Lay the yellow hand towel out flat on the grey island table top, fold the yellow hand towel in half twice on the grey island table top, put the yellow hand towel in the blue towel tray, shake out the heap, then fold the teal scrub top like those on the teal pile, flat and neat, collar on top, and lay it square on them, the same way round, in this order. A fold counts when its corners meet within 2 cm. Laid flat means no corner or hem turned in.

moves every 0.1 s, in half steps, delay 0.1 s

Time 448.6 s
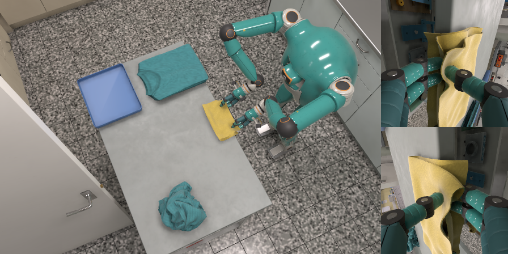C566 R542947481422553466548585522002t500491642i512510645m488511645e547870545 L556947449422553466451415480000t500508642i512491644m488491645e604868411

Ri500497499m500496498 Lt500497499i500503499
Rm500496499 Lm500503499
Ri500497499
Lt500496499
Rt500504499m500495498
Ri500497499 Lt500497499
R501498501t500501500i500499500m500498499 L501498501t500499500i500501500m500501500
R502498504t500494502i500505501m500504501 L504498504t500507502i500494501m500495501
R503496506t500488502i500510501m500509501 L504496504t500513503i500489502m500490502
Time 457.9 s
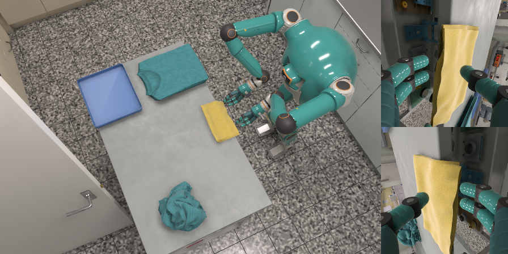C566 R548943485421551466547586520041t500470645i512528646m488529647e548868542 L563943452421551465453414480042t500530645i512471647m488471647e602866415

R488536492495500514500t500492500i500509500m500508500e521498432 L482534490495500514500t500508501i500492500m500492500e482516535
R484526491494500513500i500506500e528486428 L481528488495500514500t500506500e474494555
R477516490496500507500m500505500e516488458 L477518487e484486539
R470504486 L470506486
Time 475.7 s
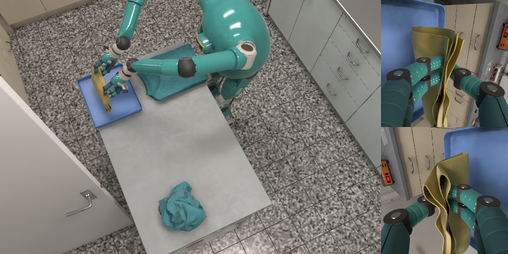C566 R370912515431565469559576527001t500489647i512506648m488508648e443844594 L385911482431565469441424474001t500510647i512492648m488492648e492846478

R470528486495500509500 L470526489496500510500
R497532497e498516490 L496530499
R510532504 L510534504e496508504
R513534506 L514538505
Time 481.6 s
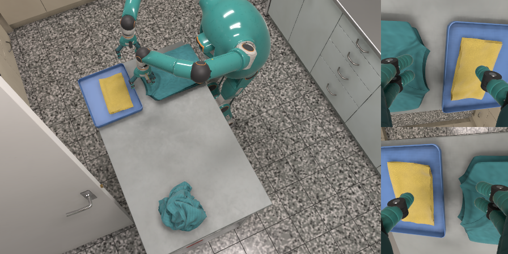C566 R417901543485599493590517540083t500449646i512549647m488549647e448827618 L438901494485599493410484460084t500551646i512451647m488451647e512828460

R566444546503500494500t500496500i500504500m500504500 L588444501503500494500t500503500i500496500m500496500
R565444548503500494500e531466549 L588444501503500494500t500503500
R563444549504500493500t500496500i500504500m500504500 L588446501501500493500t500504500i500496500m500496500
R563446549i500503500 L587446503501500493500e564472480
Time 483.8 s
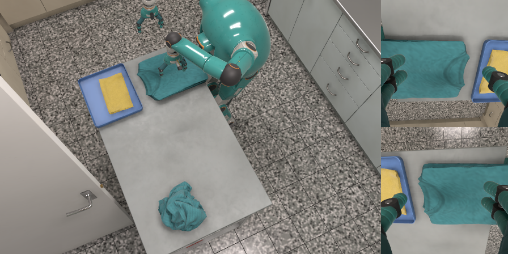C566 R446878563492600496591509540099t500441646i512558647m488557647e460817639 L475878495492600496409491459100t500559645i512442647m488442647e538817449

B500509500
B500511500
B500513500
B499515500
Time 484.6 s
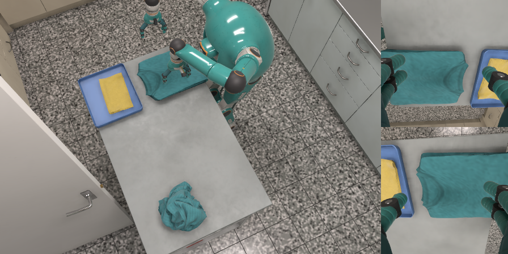C566 R451877552492600496591509540099t500441646i512558647m488557647e465817627 L480878484492600496409491459100t500559645i512442647m488442647e544817438

B500525500
B499527500
B499528500
B499530500
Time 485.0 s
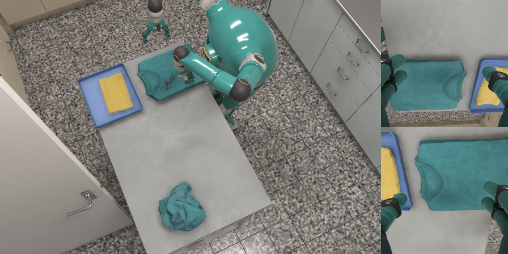C566 R455878542492600496591509540099t500441646i512558647m488557647e470817617 L485878473492600496409491459100t500559645i512442647m488442647e549817427

B500532500
B500533501
B499534501
B499535500
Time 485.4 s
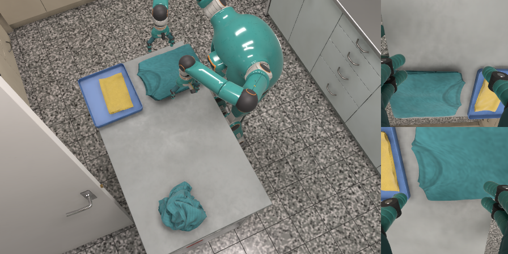C566 R461878529492600496591509540099t500441646i512558647m488557647e476817604 L491878461492600496409491459100t500559645i512442647m488442647e555817415

B499536500
B499537500
B499538501
B499539501
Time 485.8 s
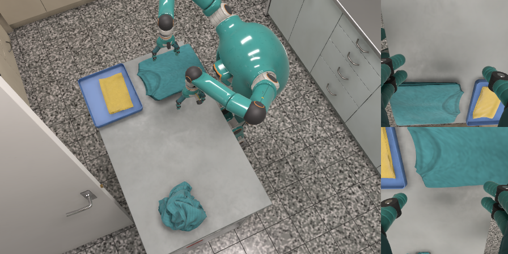C566 R468877515492600496591509540099t500441646i512558647m488557647e482817589 L498878446492600496409491459100t500559645i512442647m488442647e562817400

B499540500
B499541500
B499541500
B499540501
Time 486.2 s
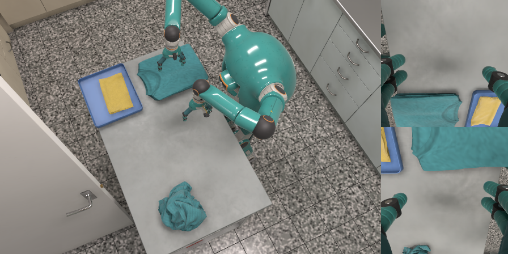C566 R475877499492600496591509540099t500441646i512558647m488557647e490817573 L505878431492600496409491459100t500559645i512442647m488442647e569817384

B500540500
B500541500
B499541500
B499541501
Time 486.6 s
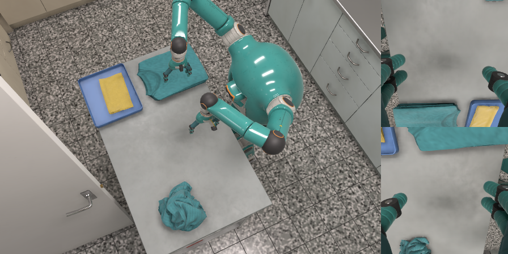C566 R482877485492600496591509540099t500441646i512558647m488557647e495817561 L511878417492600496409491459100t500559645i512442647m488442647e575817372

B499540501
B499539500
B499539500
B499538500
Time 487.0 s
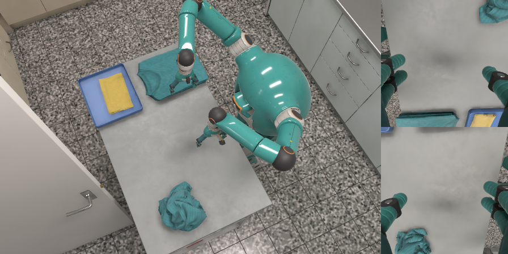C566 R490877467492600496591509541099t500441646i512558647m488557647e504817542 L520878399492600496409491459100t500559645i512442647m488442647e584817353

B499538501
B499537501
B499535500
B499534500
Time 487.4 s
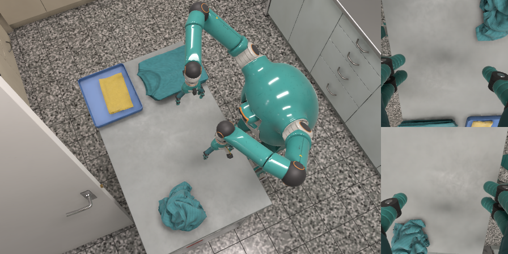C566 R497877452492600496591509541099t500441646i512558647m488557647e511817527 L527878384492600496409491459100t500559645i512442647m488442647e591817338

B500533500
B500531501
B499530500
B499528500
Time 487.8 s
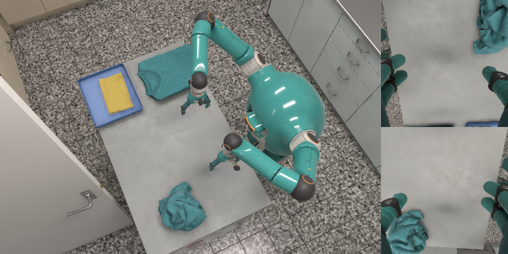C566 R503877439492600496591509541099t500441646i512558647m488557647e517817515 L533878371492600496409491458100t500559645i512442647m488442647e597817326

B499527500
B500525501
B500523500
B500521500
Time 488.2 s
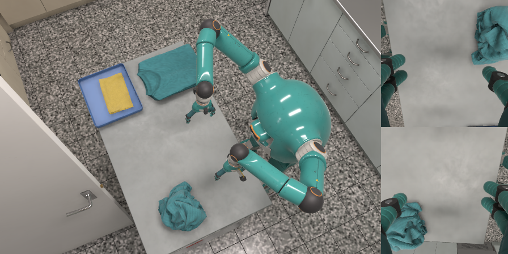C566 R508877429492600496591509541099t500441646i512558647m488557647e521817505 L538878361492600496409491458100t500559645i512442647m488442647e602817316

B499519500
B499517500
B500515500
B500513500
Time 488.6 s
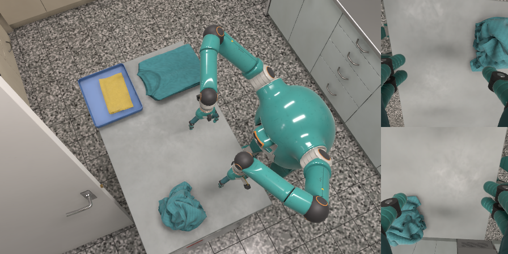C566 R511877422492600496591509541099t500441646i512558647m488557647e524817498 L541878354492600496409491459100t500559645i512442647m488442647e605817309

B500511501
B500509500
B500506500
B500504500
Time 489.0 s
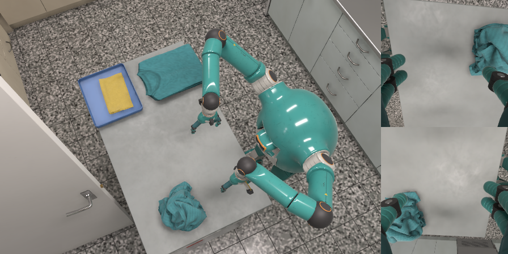C566 R513877418492600496591509541099t500441646i512558647m488557647e526817494 L543878350492600496409491458100t500559645i512442647m488442647e606817305

hold
hold
hold
R476504473499500501500 L475504474499500501500
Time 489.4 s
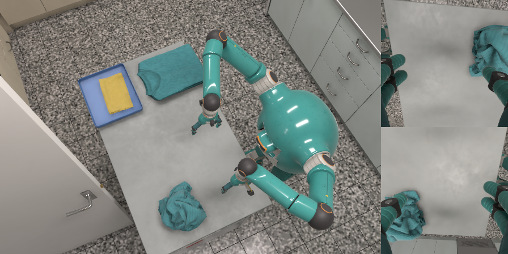C566 R513878417492600496591509541099t500441646i512558647m488557647e526817494 L543878349492600496409491458100t500559645i512442647m488442647e607817305

R451506444497500506500 L449508446497500506500
R439508431499500507500 L437510432497500506500
R440508432496500507500 L437508435499502507500
R443510435496500507500 L438506441496502507500
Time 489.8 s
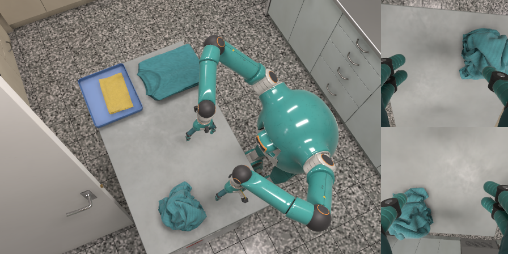C566 R503879406489599495590512541099t500441646i512558647m488557647e522818481 L533879338489599495410488459100t500559645i512442647m488442647e604822303

R443510435496500507500e487506434 L438506441496500507500e479510502
R443510432496500507500 L436508437496500507500
R443508429496500507500 L436508434496500507500
R443510429496500507500 L437510438496500507500
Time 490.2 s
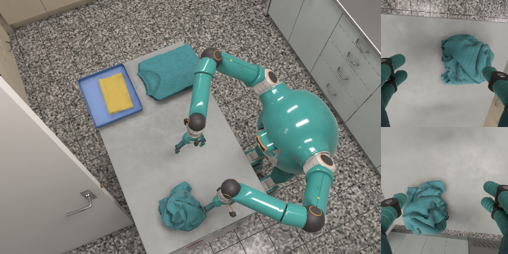C566 R491881392484598493590517540099t500441646i512558647m488557647e519820466 L519880325485599493410483460100t500559645i512442647m488442647e598825304

R443506432496500507500 L438506441498500509500
R441504434498502509500 L438506444498502509500
R444504436498502509500 L444508446496502507500
R467504459497500506500 L466506466
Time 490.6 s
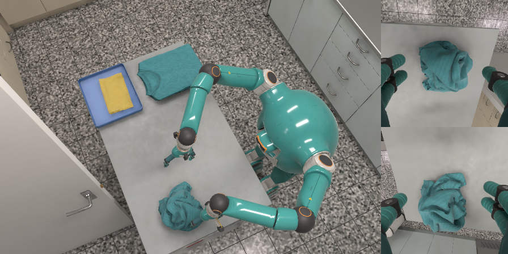C566 R480882378480598491589522540099t500441646i512558647m488557647e518825453 L507882313480598492411479460100t500559645i512442647m488442647e593828304

R488502486 L488502489
hold
hold
hold
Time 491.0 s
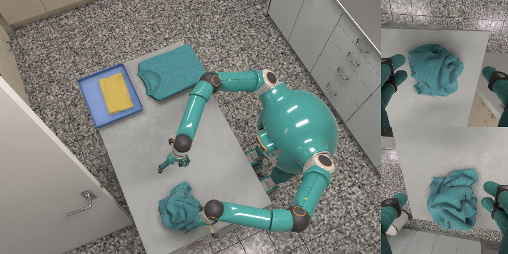C566 R475882373478597490589524539099t500441646i512558647m488557647e518827447 L503882309478597490411476461100t500559645i512442647m488442647e590830305

hold
R499500499 L499502499
R499500499
hold
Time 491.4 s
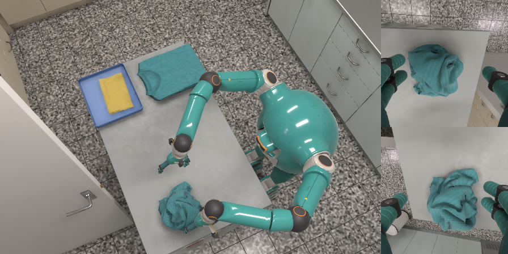C566 R475882373478597490589524539099t500441646i512558647m488557647e518828447 L503883309478597490411476461100t500559645i512442647m488442647e590830305

hold
hold
R507542495503500494500t500501500i500499500
R515586489505500488500t500505500i500497500m500497500
R515606484506500484500t500503500m500498500 L499502499
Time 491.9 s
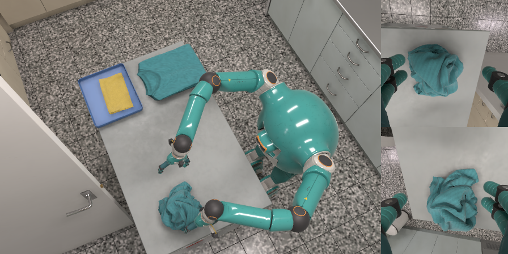C566 R476889372481598492589521540099t500441646i512558647m488557647e516832445 L503883309478597490411476461100t500559645i512442647m488442647e590830305

R513600482505500486500t500508500i500492500m500492500e489548468
R515600484505500486500t500509500i500489500m500489500
R516600485505500486500t500501500i500498500m500499500
R516604488506500484500i500498500m500499500
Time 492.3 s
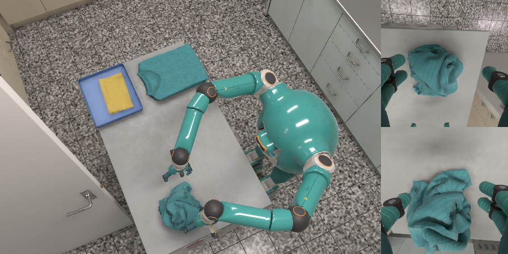C566 R479908369490599495591511540084t500449646i512550647m488551647e514840440 L503883309478597490411476461100t500559645i512442647m488442647e590830305

R516598488506500487500t500504500i500495500m500496500
R512588489504500493500t500509500i500495500m500491500
R505578491t500510500i500495500m500496500
R503572494t500502499i500495500m500496500
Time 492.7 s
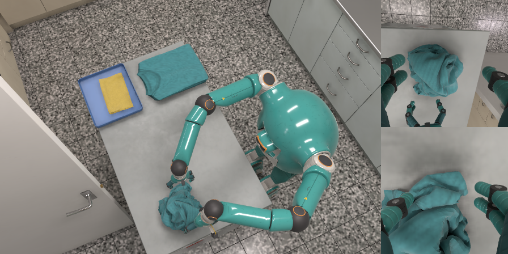C566 R483931367499600500591500540074t500454646i512545647m488545647e513856432 L503883309478597490411476461100t500559645i512442647m488442647e590830305

R503566494i500496500m500497500
R501542496t500499500
Rm500500499
Rt500506500i500496500m500497500
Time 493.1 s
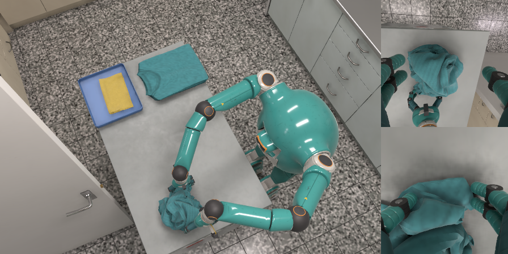C566 R483942365499600500591501540070t500455646i512541647m488542647e513862431 L503883309478597490411476461100t500559645i512442647m488442647e590830305

Rt500510499i500493499m500494499
Rt500513498i500491499m500491499
R500500500t500509499i500492499m500492499
Ri500494500m500494500
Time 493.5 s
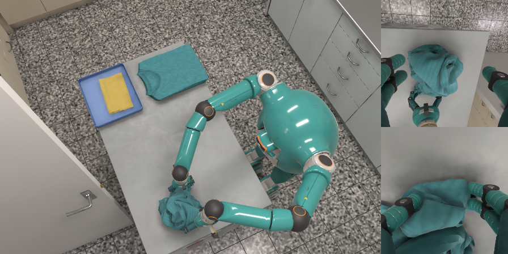C566 R483942366499600500591501540052t500466645i512534646m488535646e513862431 L503883309478597490411476461100t500559645i512442647m488442647e590830305

R501498501t500502500i500496500m500496500
Ri500497500
Rm500498500
Rt500500501
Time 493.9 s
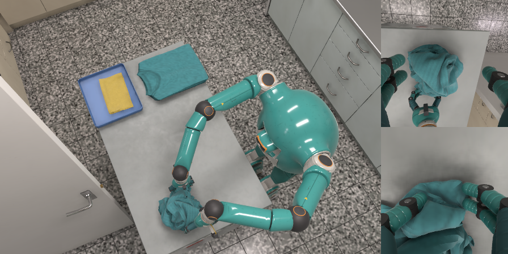C566 R483942366499600500591501540044t500468645i512529646m488530646e513861431 L503883309478597490411476461100t500559645i512442647m488442647e590830305

hold
R500502500i500500501m500500501
R500506500
R500508500
R500506500i500499500m500499500
R500506500
